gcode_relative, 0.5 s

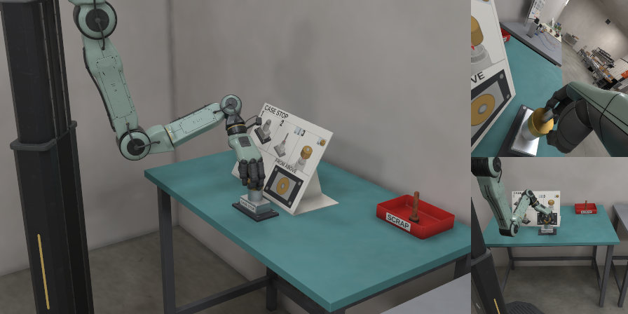R 534 86 106, 1 -2 -100, 50 -87 2, 21, tips 6 38 145, 32 84 150, 7 70 146, -13 52 67. Base. Camera 744 -1778 907, -13 93 -35, 99 14 -1

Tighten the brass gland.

G91 G1 X6.8 Y8.8 Z3.9 A0.7 B0.4 C-1.2 S22.7
M100 (thumb) -3.1 -28.3 7.7
M100 (index) 1.3 20.9 3.5
M100 (middle) 1.0 20.3 4.7
M100 (ring) 0.0 -1.2 6.6
M100 (base) 0.0 0.0 -0.1
